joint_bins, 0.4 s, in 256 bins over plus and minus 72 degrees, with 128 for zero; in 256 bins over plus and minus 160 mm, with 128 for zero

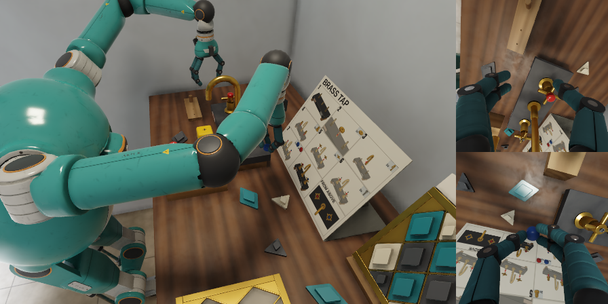R joints 113 38 -66 69 93 -101 -50, 579 -58 171, -1 0 -100, -27 96 0, 13, tips 0 -16 145, 12 14 147, -12 14 147. L joints 137 91 -110 102 -69 85 53, 479 358 190, 0 0 -100, 94 33 0, 69, tips 0 43 146, 12 -42 147, -12 -42 147. Torso joints 421. Base. Camera 342 -656 692, 15 74 -65, 98 -21 -2

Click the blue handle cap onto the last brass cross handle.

133 112 127 117 127 128 131 0 128 127 128 128 127 127 128 128 128 128 128 128 128 128 128 128 139 128 128 128 128 128 128 128 128 128 129 128 128 128
